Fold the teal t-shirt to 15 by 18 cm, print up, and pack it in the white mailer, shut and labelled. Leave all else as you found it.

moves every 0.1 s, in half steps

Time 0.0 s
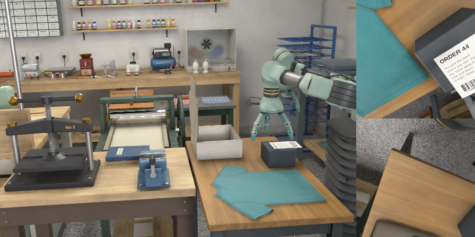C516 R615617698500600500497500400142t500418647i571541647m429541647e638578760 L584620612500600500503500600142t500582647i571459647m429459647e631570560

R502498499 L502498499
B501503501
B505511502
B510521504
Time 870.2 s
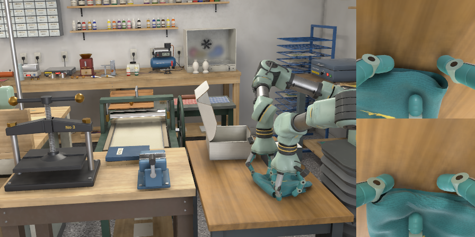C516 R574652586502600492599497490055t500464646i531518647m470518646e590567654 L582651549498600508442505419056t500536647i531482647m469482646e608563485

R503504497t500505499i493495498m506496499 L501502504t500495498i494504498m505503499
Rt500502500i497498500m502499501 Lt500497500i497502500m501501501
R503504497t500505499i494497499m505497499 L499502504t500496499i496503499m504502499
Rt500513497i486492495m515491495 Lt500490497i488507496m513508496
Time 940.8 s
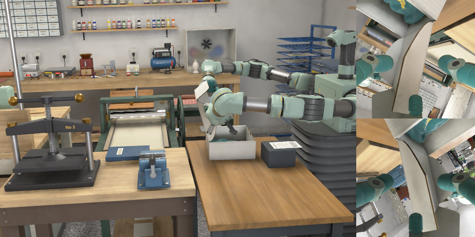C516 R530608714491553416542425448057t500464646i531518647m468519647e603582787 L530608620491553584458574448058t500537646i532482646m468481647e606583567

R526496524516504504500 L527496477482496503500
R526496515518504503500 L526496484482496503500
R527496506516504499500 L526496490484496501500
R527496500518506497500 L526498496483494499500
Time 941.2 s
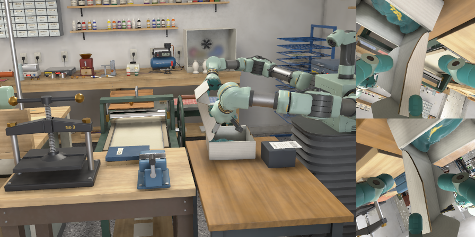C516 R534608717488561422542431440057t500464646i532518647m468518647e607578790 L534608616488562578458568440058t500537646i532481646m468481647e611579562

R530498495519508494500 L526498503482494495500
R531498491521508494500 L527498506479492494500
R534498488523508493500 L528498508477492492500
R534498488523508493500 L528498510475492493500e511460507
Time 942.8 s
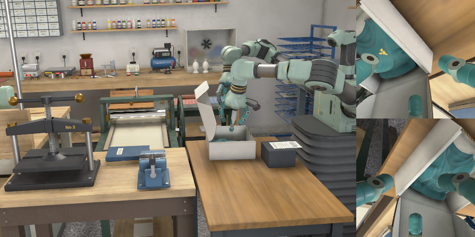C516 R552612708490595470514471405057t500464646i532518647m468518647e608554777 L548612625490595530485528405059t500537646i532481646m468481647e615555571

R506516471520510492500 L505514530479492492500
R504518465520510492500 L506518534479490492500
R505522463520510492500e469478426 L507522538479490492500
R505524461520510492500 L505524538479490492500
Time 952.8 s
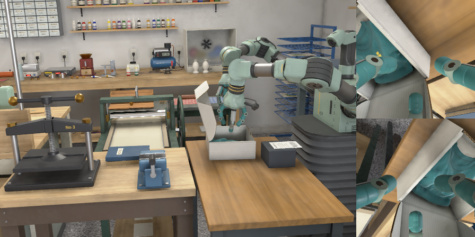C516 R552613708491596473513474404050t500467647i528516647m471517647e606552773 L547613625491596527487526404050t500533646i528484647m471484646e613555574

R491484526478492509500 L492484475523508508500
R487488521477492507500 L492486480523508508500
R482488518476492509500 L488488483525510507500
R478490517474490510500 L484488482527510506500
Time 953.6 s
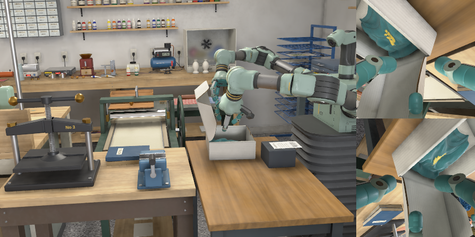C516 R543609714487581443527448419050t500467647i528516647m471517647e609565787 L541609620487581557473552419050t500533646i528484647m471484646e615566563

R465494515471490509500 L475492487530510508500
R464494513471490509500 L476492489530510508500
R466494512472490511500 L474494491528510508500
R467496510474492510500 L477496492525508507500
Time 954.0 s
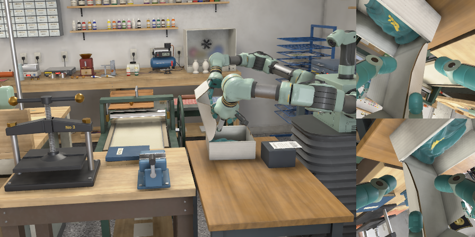C516 R537608716488570430535437431050t500467647i528516647m471517647e608572789 L536608618488570570465563431050t500533646i528484647m471484646e613573562

R473496506478492509500 L479498494523508508500
R476498505479494506500 L482498497523506506500
R479498500480494504500 L482498501520506504500
R481498493482494501500 L484498509520506502500
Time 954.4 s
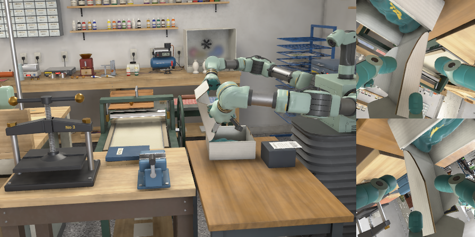C516 R532608716488560421539430441050t500467647i528516647m471517647e605578789 L532608618488560579461570441050t500533646i528484647m471484646e610579563

R483498484482494501500 L484500515517506501500
R483500480484496501500 L485498521516504499500
R485500477485496500500 L486500523515504500500
R487498477485496500500 L489498526515504500500
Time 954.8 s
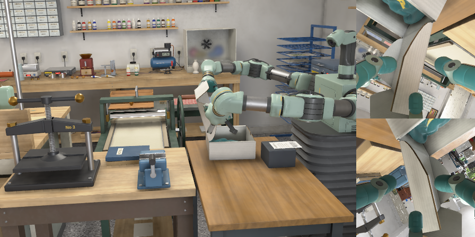C516 R529608713491552415541424449050t500467647i528516647m471517647e602582786 L529608621491552585459576449050t500533646i528484647m471484646e606583567

R491498478 L492498521
R495498483492498500500 L496498516508502500500
R499496490 L501498510
L504498505
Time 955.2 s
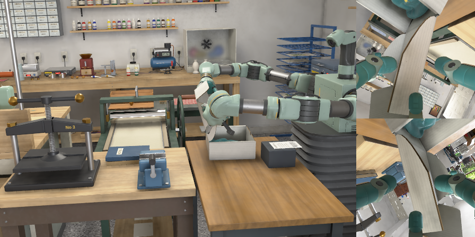C516 R527608710492548413541422453050t500467647i528516647m471517647e600584784 L528608624492548587459578453050t500533646i528484647m471484646e603585570

hold
hold
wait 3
L506498500
R503498497
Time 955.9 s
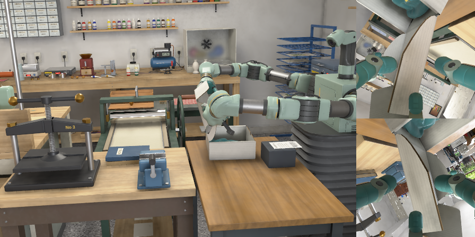C516 R527608710492548413541422453050t500467647i528516647m471517647e599584784 L528608624492548587459578453050t500533646i528484647m471484646e603585571

hold
hold
R504496499
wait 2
R507496496501500502500 L508496506498500501500
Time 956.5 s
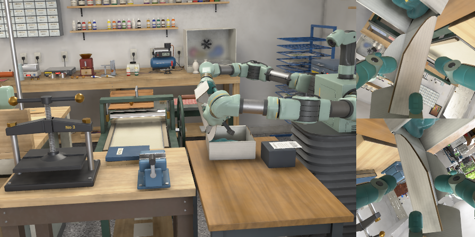C516 R527608710492548413541422453050t500467647i528516647m471517647e599584784 L528608624492548587459578453050t500533646i528484647m471484646e603585570

R512494492 L511494509
R514494490 L514492512
R514492490 L516494510
R512494490 L513496509
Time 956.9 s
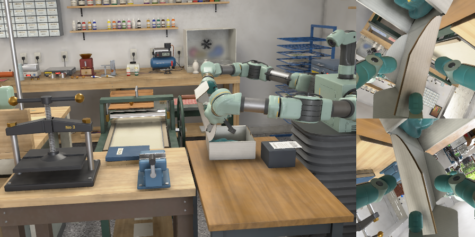C516 R529607708492548413542422453050t500467647i528516647m471517647e600584784 L529607626492549587458577452050t500533646i528484647m471484646e604584569

R510494491 L511496507
R508496493
R507496496 L507496504
R507496496 L507498504
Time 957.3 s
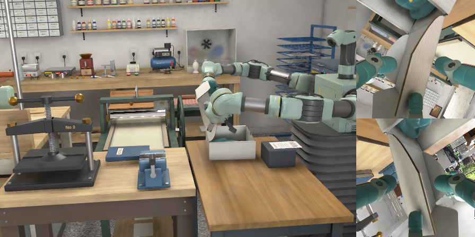C516 R530607707492548413542422453050t500467647i528516647m471516647e601584785 L530607627492549587458577452050t500533646i528484647m471484646e605584568

R508496493501500502500 L510496505
R510496493 L512496507501502502500
R512496492 L512496507
R512496492501500502500 L512496507
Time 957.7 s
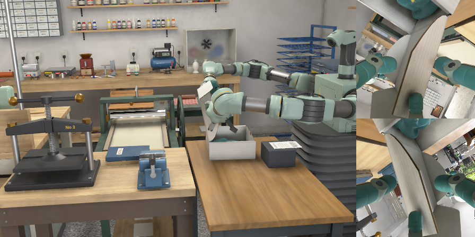C516 R531607706491549413542423453050t500467647i528516647m471516647e601584786 L531607628492549587457577453050t500533646i528484647m471484646e606584567

R512496490 L513498509499500502500
R512496490501498502500m501500500 L513498509m501499501
R512496490501498502500 L513498509
R512496490m500501500 L511496509501502502500
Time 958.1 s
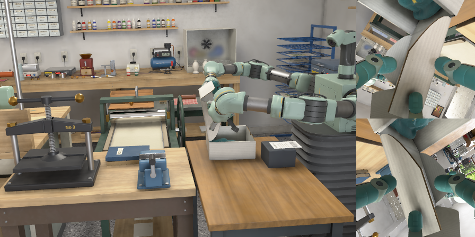C516 R533607705492549413544423453049t500467647i528516647m472516647e602583786 L533607629492549587457577452050t500533647i528484647m472484647e607584565

R512498490501498502500 L511496507m500499500
R512498490 L511496507501502502500
R512498490501498502500 L513498509501502502500
R512498490501498504500 L513498509499502504500
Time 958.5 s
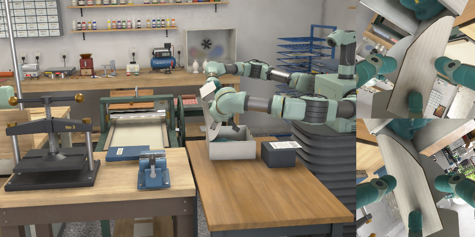C516 R534607703492549413545424453049t500467647i528516647m472516646e602583787 L534607631492549587455576453049t500533647i528484647m473484646e608584564

R512498490 L513498509m498498500
R512498490 L513498509499502504500
R512498490499498502500m499502501 L513498509
R512498492499498504500 L511498509501502504500
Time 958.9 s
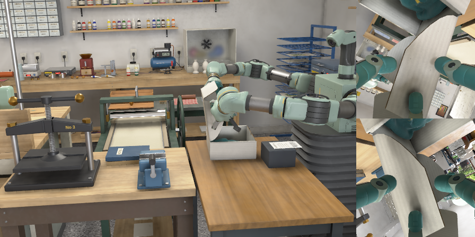C516 R536607702492549413547425453049t500467647i528516647m472516646e603583787 L536607632492549587453575453049t500533647i528484647m472484646e609584563

R512498492 L511498509m498497501
R512498490501498504500 L513500509499502504500
R512500490501498504500 L513500509
R512500490501498504500m499502500 L512500507499502504500m497497501e497494503
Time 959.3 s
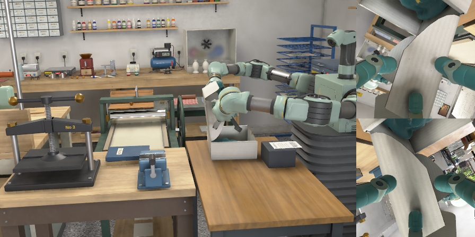C516 R537607701491549413549426454049t500467647i528516647m472516647e603584788 L537607633492549587451574454050t500533647i528484647m472484646e610584562

R512500490501498504500 L512500507499504504500e501498502
R512500492501498504500 L512500507e499498502
R512500492501496504500 L513500509499502504500
R512502492501496504500 L513500509499502504500
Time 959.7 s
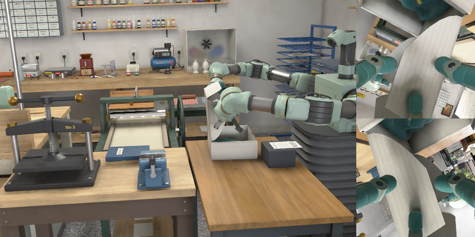C516 R539607699492549413551427454050t500467647i528516647m472516646e604584789 L539608634492549587449573454050t500533647i528484647m471483646e611584561

R512502492501498504500 L512500507499502504500
R512502492501498504500m499502501 L512502507499504504500m498498501
R513502494500498506500 L512502505
R511502497500496506500 L512502505500504506500
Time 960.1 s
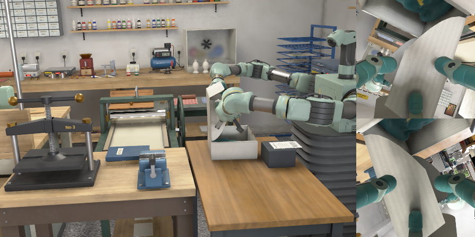C516 R541608698491548413554429455050t500467647i528516647m471516646e604584789 L540608635492549587447571455050t500533647i528484647m471483646e612584560

R511502497500496506500m499502501 L511502503500504506500
R510502497502496506500 L511502503500504506500m499498501
R511502497502496508500 L511502503500504506500
R510502497502496508500 L511502503498504507500
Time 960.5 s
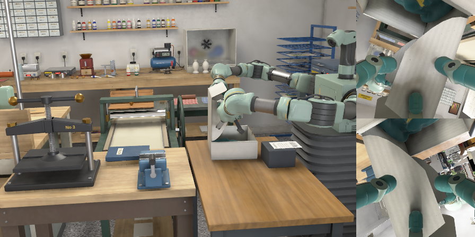C516 R542609698491549413557431456050t500467647i528516647m471517647e605585790 L542609635492549587443569456050t500533647i528484647m471483647e612585558

R510502497502496508500 L511504503498504509500
R510502497502496506500 L511504503498504509500m500498501
R510502497500496506500 L511504503500504506500
hold
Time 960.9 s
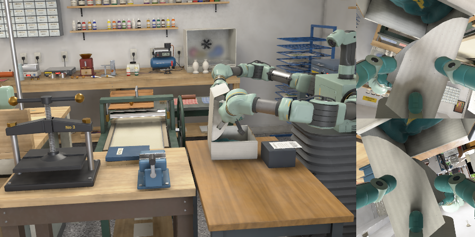C516 R543610698491548413561434457050t500467647i528516647m472517647e606585791 L543610635492549587439566457050t500533647i528484647m472483647e614585557

R506500498
Rm498501501
hold
hold
R504498499503498503500 L504500501499502504500
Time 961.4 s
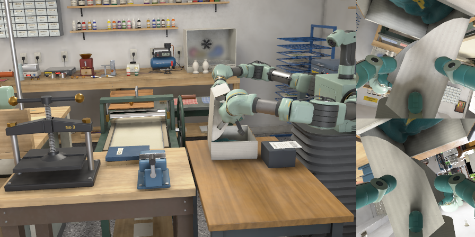C516 R544610698491548413562434457050t500467647i528516647m471517647e606586791 L543610636492549587439566457050t500533647i528484647m472483647e614586557

R506500498504494507500 L506502500498504509500
R508502498503494510500m499501500 L509504502499504511500
R510502499501494510500 L511504501499504511500m498498500
R512504498501494510500 L513504500498506509500
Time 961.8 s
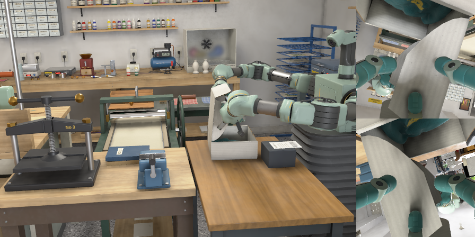C516 R544610698492549413566438459050t500467647i528516647m471516647e606586791 L544611636491548587434562458050t500533647i528484647m471483647e614586556

R513504500501494510500 L513504500499506511500
R514506498502494512500 L513504500497506511500
R513508500502494512500 L515506500498506513500
R515508500502494512500 L515506500498506513500
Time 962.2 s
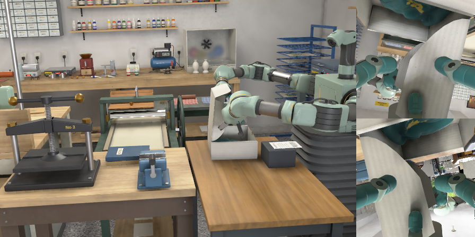C516 R546612698492549413572443461050t500467647i528516647m471516647e607587793 L546612635491549587428557460051t500533647i528484647m471483647e616587555

R515508500502494512500 L515508500500506513500m499499500
R515508500502494512500 L515510500500508513500m500499500
R514508498502492514500 L514510498500508513500
R513508500502492514500e500498500 L515510500498508513500m500500501
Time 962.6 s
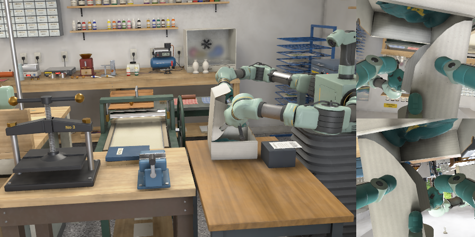C516 R548614698491549413578449463050t500467647i528516647m471517647e608589794 L548614635491549587422551463050t500533647i528484647m471483646e617589553

R512510498502492512500e500500500 L513508500498506513500
R515510500502494512500e503504503 L513510500499506511500
R515510500501494510500 L513510500499506511500
R513510500501496510500m500501500 L513510500499506511500
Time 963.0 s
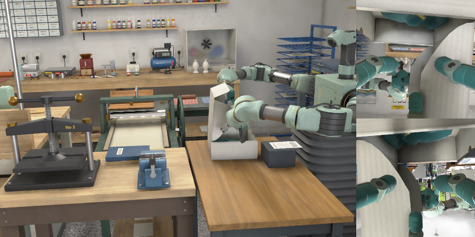C516 R550616699491549413582454466050t500467647i528516647m471517647e610589795 L550616635491549587418546466050t500533647i528484647m471483647e618591552

R510508499501496510500 L513508500499504511500
R510508499503496510500m501499500 L512508498498504509500m500500499
R510508499503496510500 L510508499498504509500
R511508501502496508500 L510508499500504508500
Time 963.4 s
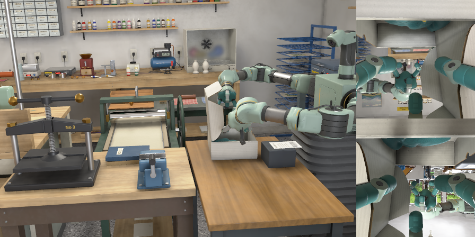C516 R552618698491549413586459468050t500467647i528516647m472517647e610590796 L552618635490549587415540468050t500533647i528484647m471483647e620592551

R511508501500496508500 L508508500500504508500
R508506500500496506500 L508508500500504506500
R506506500500496506500 L506506500500504506500
L506502500
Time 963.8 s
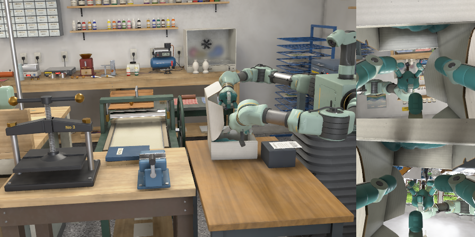C516 R553619699491549413588463470050t500467647i528516647m472517647e611591797 L553619635490549587412537470050t500533647i528484647m471483646e620593550

hold
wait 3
L502498499
L500498500
hold
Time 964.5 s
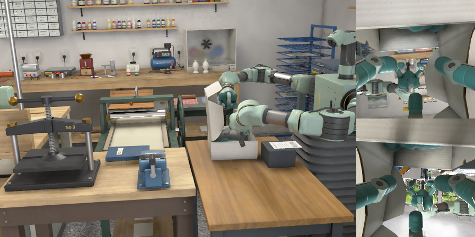C516 R553620699491549413588463470050t500467647i528516647m472517647e611592797 L553620635490548587412537470050t500533647i528484647m471483646e620593550

hold
hold
R503496503t500496500i504502500m496502500 L504496493t500504500i504498500m496498500
R505496509t500488500i511506500m489506500 L504494486t500513500i511494500m489494500
R506494519i510506500 L505492475i510494500
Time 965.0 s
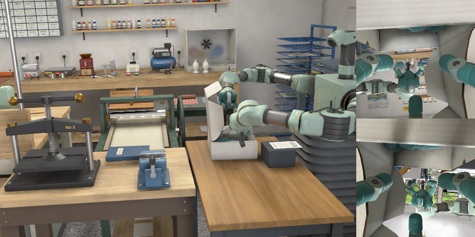C516 R553619700491549413588463470064t500459647i535520647m465520647e611592797 L553619634490548587412537470065t500541647i535480647m465480647e621593549

R509492529 L505492467t500507500
R509490535 L507490460
R508488539t500499500 L506490458
R506488540 L507488462
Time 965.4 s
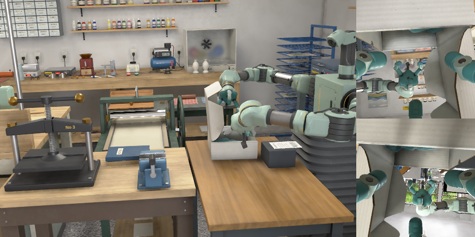C516 R554618706491549413588463470074t500455647i539522647m461522647e615592800 L553618627490548587412537470074t500545647i539478647m461477646e623593547

R506486540 L505486467
R505480538504500499500 L501480475496500499500
R503472537507502496500 L499472482493498496500
R496460537514502492500 L496460487485498492500
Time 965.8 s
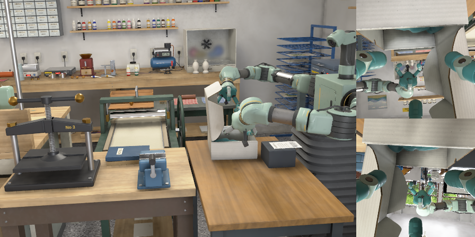C516 R554615712491551414587463469074t500455647i539522647m461522647e618591802 L553615623491551586413537468075t500545647i539478647m461477646e625592546

R493448538519504488500 L493448490480496489500
R491438538525504486500 L491438492475496487500
R491432538528504483500 L489432493472496483500
R490430536530504483500 L489430493470496482500
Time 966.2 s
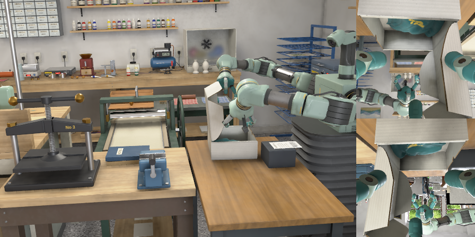C516 R552605719494563423583461461074t500455647i539522647m461522647e617583800 L551605621494563577417540461075t500545647i539478647m461477646e622581551

R490428535530506483500 L488430495468494483500
R488434531528506483500 L489434497470494484500
R491442526524504484500 L491442497473496487500
R493456519519502488500 L495454497480496489500
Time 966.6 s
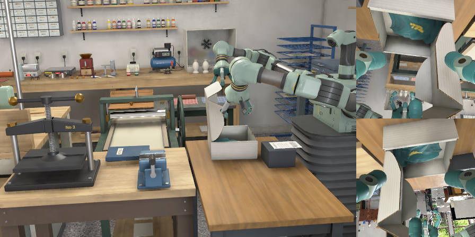C516 R550595725499575434578460452074t500455647i539522647m461522647e613571793 L549595620498576565422540452075t500545647i539478647m460477646e617568560

R497468511514502492500 L498466499486498494500
R499480504 L500480500493498496500
L502490499
hold
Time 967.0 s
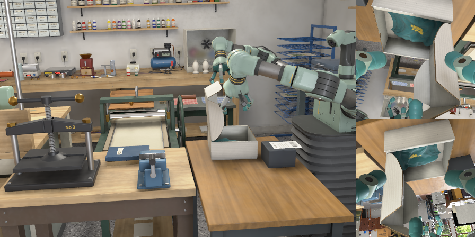C516 R549592726500578438577460450074t500455647i539522647m461522647e611567790 L549592620500579562424540449075t500545647i539478647m460477646e615564565

hold
hold
hold
L504500499
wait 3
B501501500
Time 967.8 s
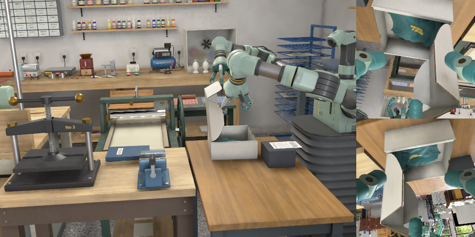C516 R549592726500578438577460450074t500455647i539522647m461522647e611567790 L549592620500579562424540449075t500545647i539478647m460477646e615564564

B507505500
B517511500
B525516500
R493500490502500499500 B524516500
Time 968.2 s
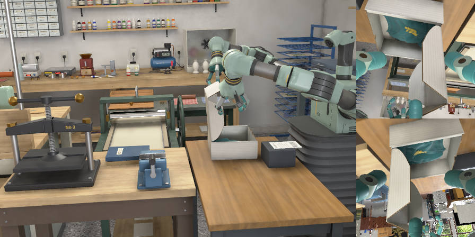C516 R542592721500578438577460450074t500455647i539522647m461522647e605567785 L542592615500579562424539449075t500545647i539478647m460477646e609564561

B515510500
hold
hold
hold
